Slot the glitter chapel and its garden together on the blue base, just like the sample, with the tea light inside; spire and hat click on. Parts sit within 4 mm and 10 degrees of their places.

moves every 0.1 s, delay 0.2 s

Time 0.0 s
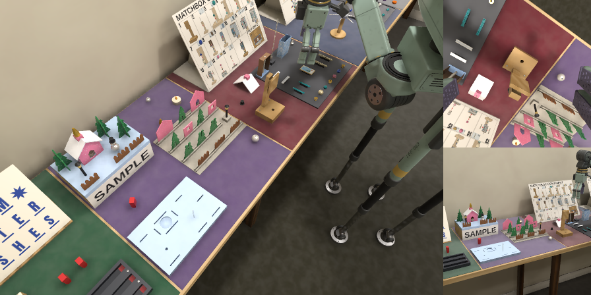C554 R560639438500600500489500401120e610622499

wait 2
R500501500e500498502
Re501496503
Re501494504
Re501493505
Re501491506
Re501490507
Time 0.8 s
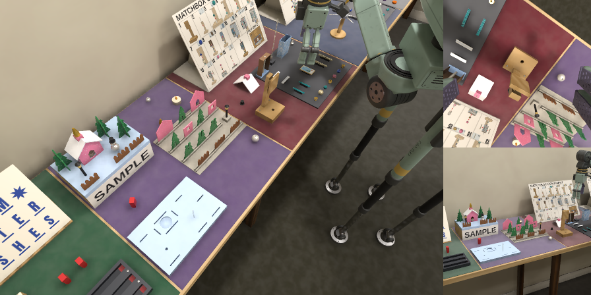C554 R560639438500600500489500401120e611620500

Re501489507
Re501488507
Re501489506
Re501489506
Re500490505
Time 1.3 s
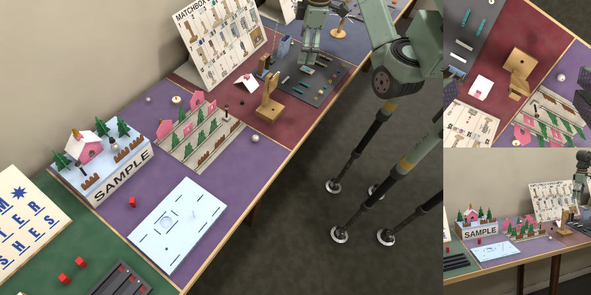C554 R560639438500600500489500401120e611615503

Re500491505
R500499500e500493504
Re501494503
hold
hold
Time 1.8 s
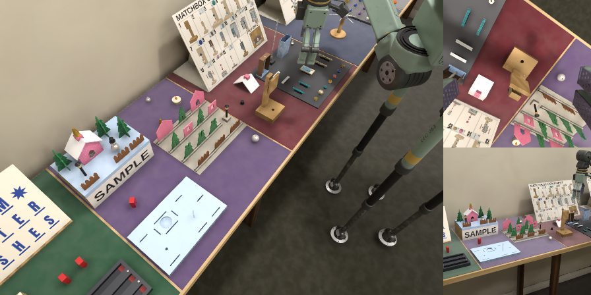C554 R560639438500600500489500401120e611609506

hold
hold
hold
B501503498
B503508493
B505515488
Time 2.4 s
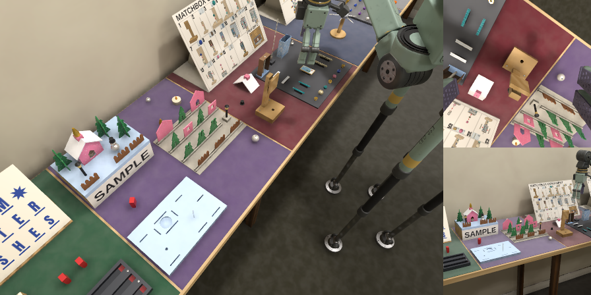C554 R560639438500600500489500401120e611609506

B507521483
B509526479
B512530475
B513534472
B514538469
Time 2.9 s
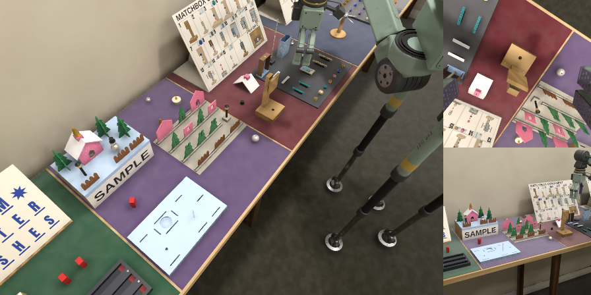C554 R556639436500600500483500401120e611609502

B515540467
B516542466
B516542465
B516542466
B515540467
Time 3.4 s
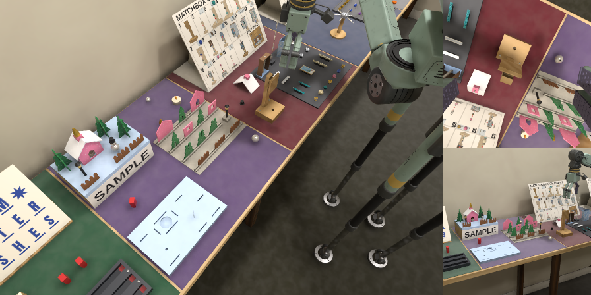C554 R548639433500600500471500404120e610609492

B515540467
B514536470
B512532474
B510528477
B508524480
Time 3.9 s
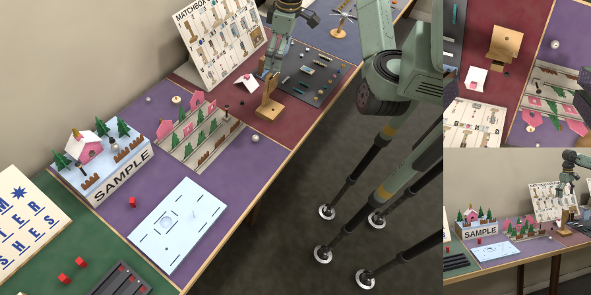C554 R539639430500600500460500408120e608609482

B506518485
B504512490
B502506495
hold
hold
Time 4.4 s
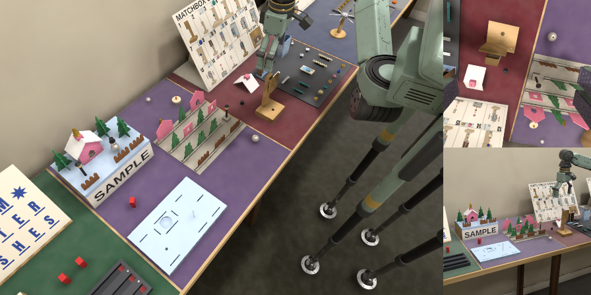C554 R535639430500600500455500411120e607609476

hold
hold
R496496496500504500500
R491494491500509500460
R482505483500518500460e482488493
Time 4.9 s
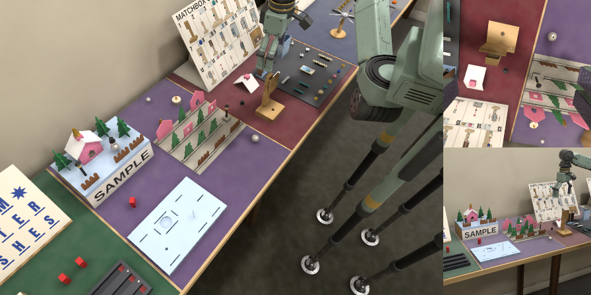C554 R535639430500600500455500411120e607609476

R473521477500526500460e466501499
R468530472500531500460e453513503
R467532470500532501460e451514501
R468531470500532501460e454511497
R468531470500532501460e454512494
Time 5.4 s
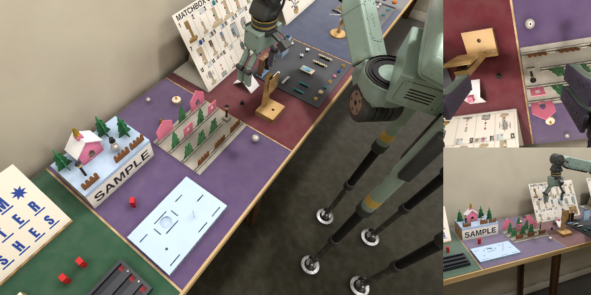C554 R523647419501600500423501437094e593607474

R468531471499531501460e456514492
R467532470499532501460e454519490
R468532470500532501460e456516487
R467532470500532501467e456518484
R467531470500532501500e460515482
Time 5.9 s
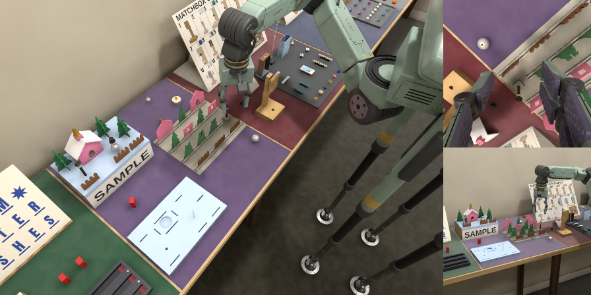C554 R507663403501600500401501489048e569614470

R468531471500532501500
R469531471500532501500
R470530472500530501500
R476526478499523502500
R484520486499515502500
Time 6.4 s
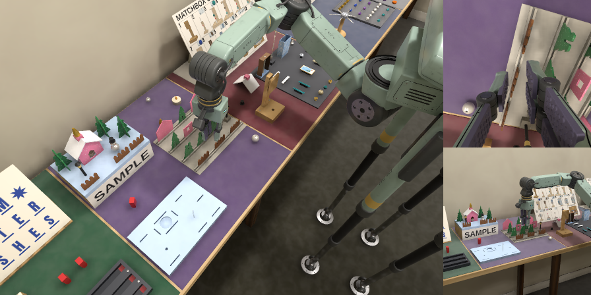C554 R490679388501600501411501546020e548619459

R492512493499508501500
hold
hold
hold
hold
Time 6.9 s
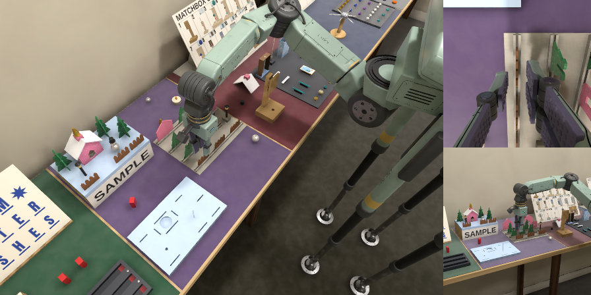C554 R484687382500600500422500562020e541621453

R500507500
R500514500
R500519500
R500521500
R500520501
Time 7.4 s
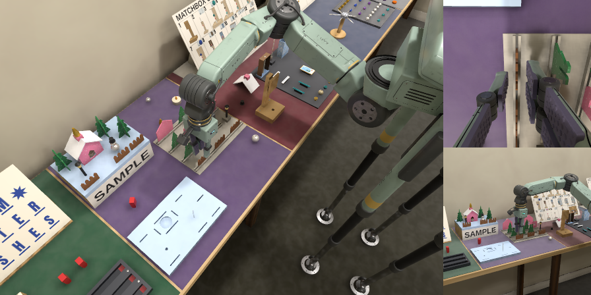C554 R484690382500600500421500562020e541623453

R501517500
R501509500
R500503500
hold
R500500500500500500480
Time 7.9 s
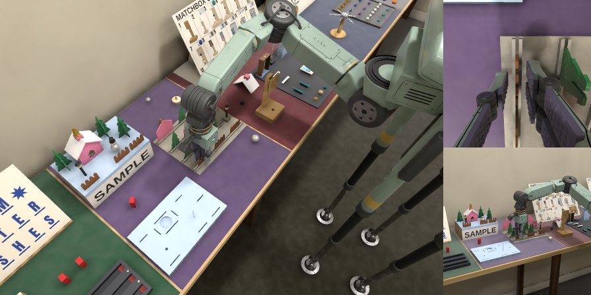C554 R484698383500600500421500562020e539627454

hold
hold
hold
hold
hold
hold
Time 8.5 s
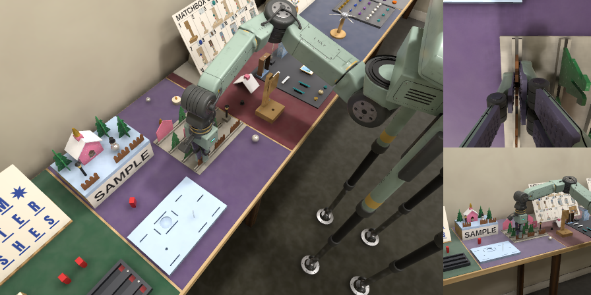C554 R484698383500600500421500562003e539627454

hold
hold
hold
R500489499
R499477497
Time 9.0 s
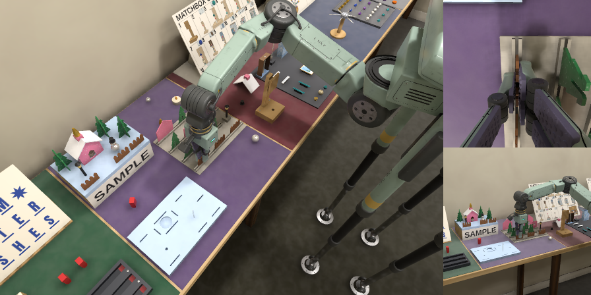C554 R484698383500600500421500562002e539627454

R497470488
R495472477
R492478464
R490484454
R489487449
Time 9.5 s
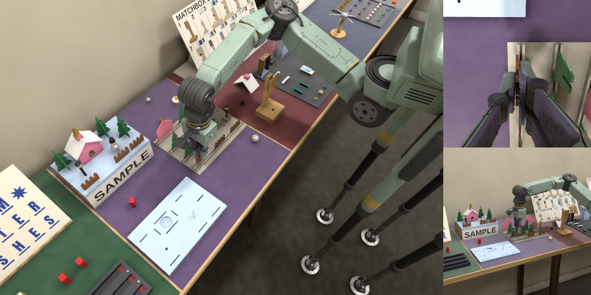C554 R483688378500600500421500562002e538622450

R489489448
R488491447
R488493448
R488496446
R489499447
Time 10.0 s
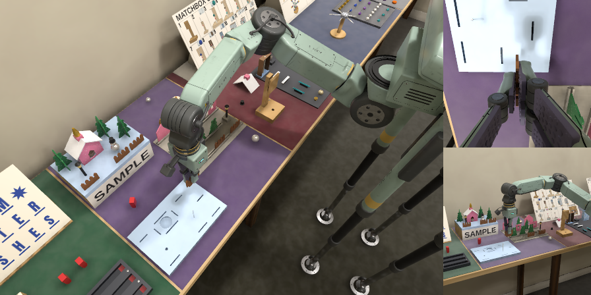C554 R478681352501600500421500562002e526620428

R489502447
R488505448
R488508448
R489510451
R491516462
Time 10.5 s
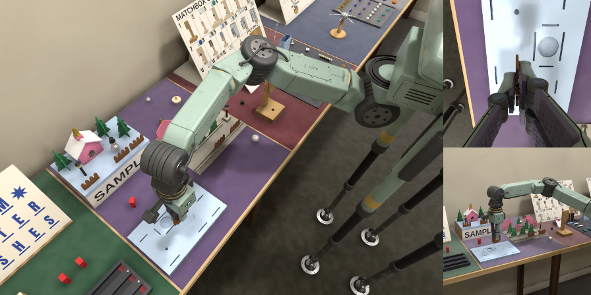C554 R472680324501600500421501562002e519623400

R493522473
R496526486
R498523494
R499515498
hold
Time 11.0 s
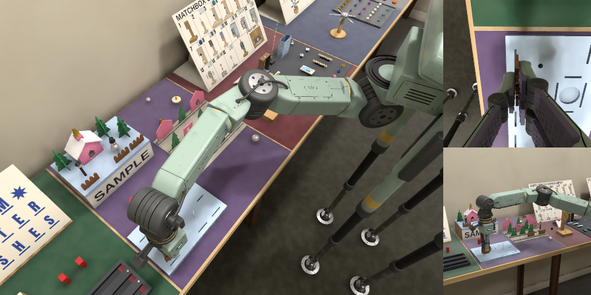C554 R468689306500600500421500562002e518630381

hold
hold
R500501500
R500502499
R500504499
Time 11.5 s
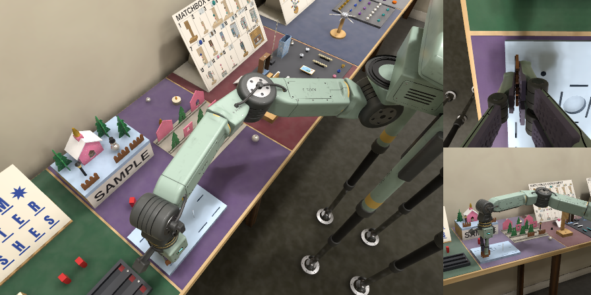C554 R468693305500600500421500562002e517632381

R500505499
R500506500
R501506500
R500506500
R500505500
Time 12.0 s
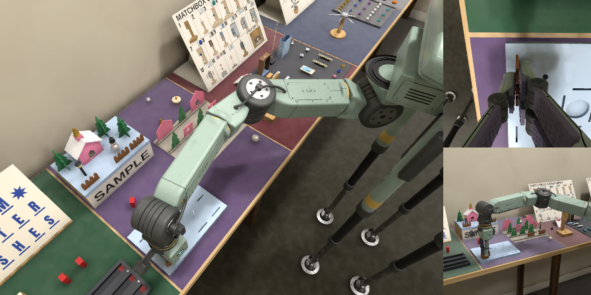C554 R468695305500600500421500562002e517633380

R500505500
R500506500
R500505500
hold
hold
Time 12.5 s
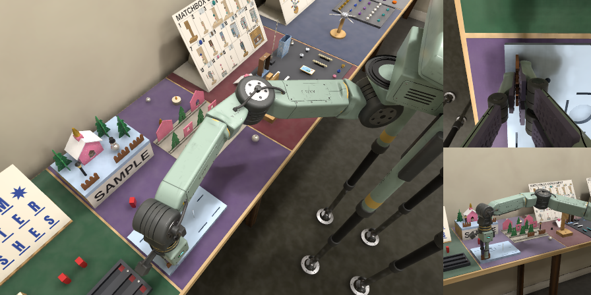C554 R468698305500600500421500562002e517634381

hold
R500501500500500500514
R500501500500500500508
hold
hold
R500498500
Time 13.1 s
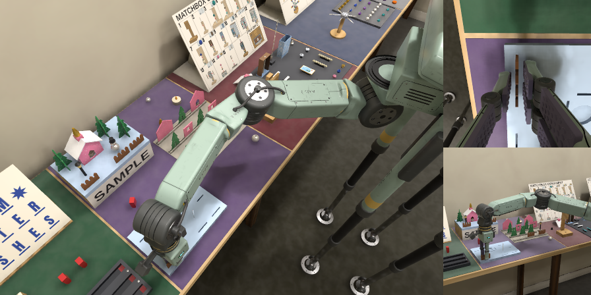C554 R468698305500600500421500562014e517635381

R500488500
R500476501
R502468505
R504469513501500500506
R508473527
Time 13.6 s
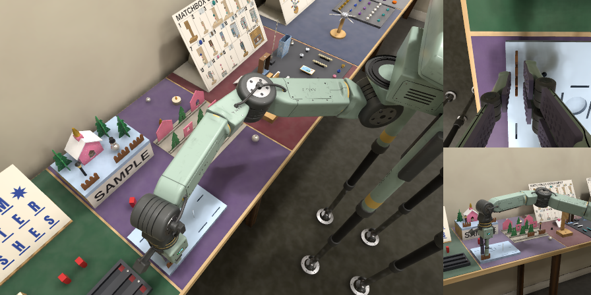C554 R468692305500600500421500562014e517632381

R513481540
R516488549
R517491552
R517494553
R517494553
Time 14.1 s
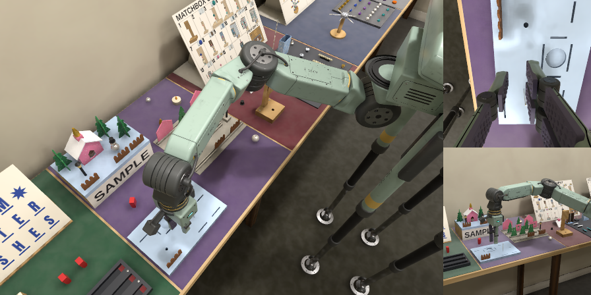C554 R474681323499600500421499562020e519623399

R518497554e515499554
R518499555e515509554
R517501554
R517503554
R517505552
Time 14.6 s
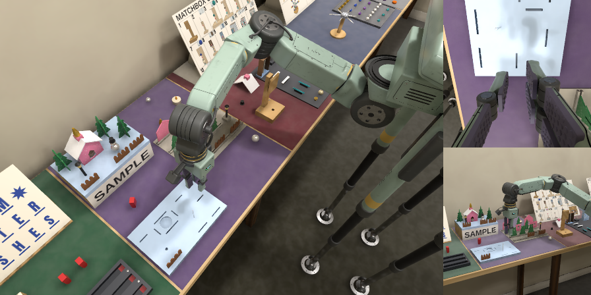C554 R483679351499600500421499562020e525621428

R517507552
R517509553
R517510554500501499500
R517510552
R516510549
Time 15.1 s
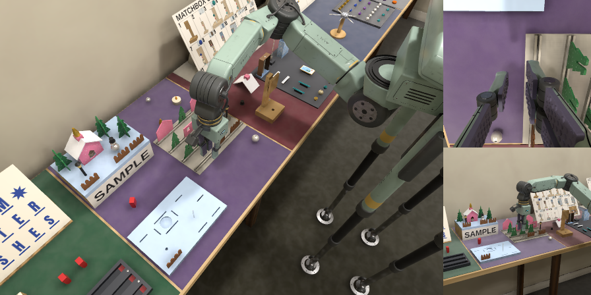C554 R492682379499600500421499562020e540622452

R512512537
R507514523
R504510511
R501504503
R500500500
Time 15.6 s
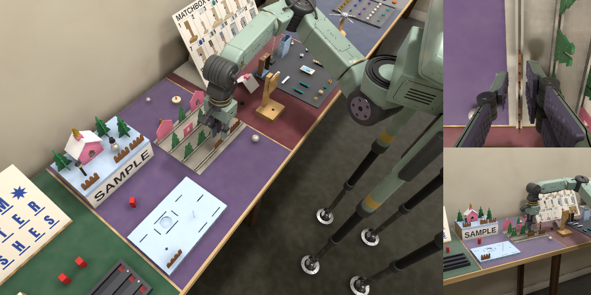C554 R498688398500600500422500562020e555626468

hold
R500501500
R499509501
R499518502
R499523502
R500522501
